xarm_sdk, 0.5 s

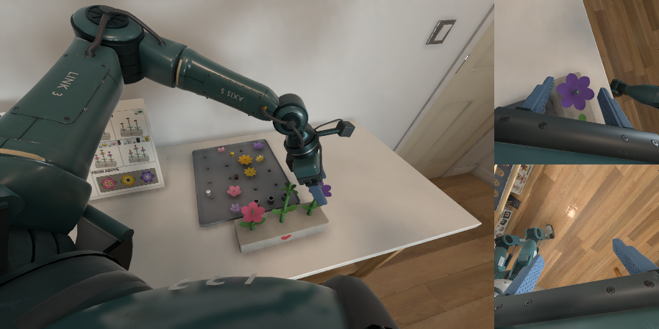R 230 -542 1149, 0 0 -100, 0 -100 0, 110. L 448 5 995, 10 -49 -87, -98 -19 -1, 71. Base. Head 26 44. Camera 103 36 1357, 65 31 -70, 44 -90 0
right.set_servo_cartesian([229.5, -541.6, 1148.6, 180.0, 0.0, 0.0])
right.set_gripper_position(850)
left.set_servo_cartesian([448.1, 4.7, 994.7, -179.6, -30.0, -79.0])
left.set_gripper_position(550)
base.move(0.0, 0.0, 0.0)
head.move(25.9, 44.1)

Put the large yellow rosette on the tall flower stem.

left.set_servo_cartesian([463.6, 50.9, 1011.9, -179.7, -29.9, -72.1])
base.move(0.1, -0.2, 0.0)
